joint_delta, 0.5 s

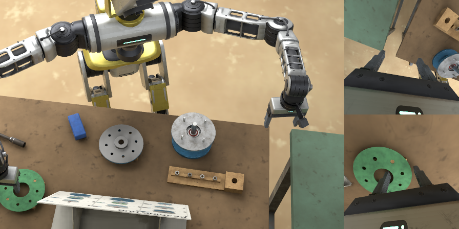R joints 83 79 -87 84 -91 86 -154, 414 -502 822, -1 0 -100, -36 -93 0, 64. L joints 101 58 -84 77 93 -107 8, 486 393 971, 0 0 -100, -19 -98 0, 85. Torso joints 306. Base. Camera 1249 -288 2466, -50 20 -84, 28 96 6

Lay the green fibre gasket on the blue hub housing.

R500500500500500500500487 B500500500
